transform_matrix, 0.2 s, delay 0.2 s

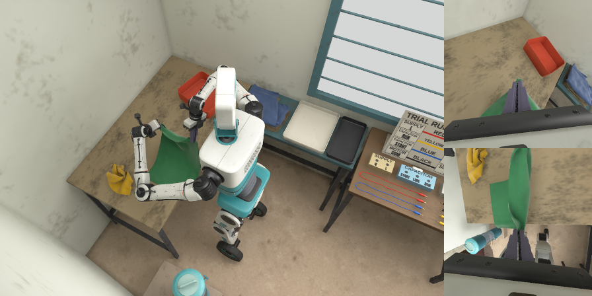R 312 -35 1052, 5 27 -96, -16 -95 -27, 5. L 538 -23 1039, 18 -65 -74, -57 -68 46, 3. Base. Camera -379 716 2596, 29 -43 -85, -87 -50 -4
right matrix: 0.986 -0.162 0.049 0.312 -0.169 -0.948 0.271 -0.035 0.002 -0.275 -0.961 1.052; gripper: 0.005
left matrix: 0.802 -0.571 0.175 0.538 -0.343 -0.680 -0.648 -0.023 0.489 0.459 -0.742 1.039; gripper: 0.003
base: 0.000 0.000 0.000

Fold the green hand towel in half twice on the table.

right matrix: 0.993 -0.114 0.034 0.311 -0.119 -0.955 0.273 -0.019 0.001 -0.275 -0.961 1.051; gripper: 0.004
left matrix: 0.821 -0.531 0.211 0.535 -0.296 -0.711 -0.637 0.005 0.488 0.461 -0.741 1.038; gripper: 0.000
base: 0.003 0.000 -0.058
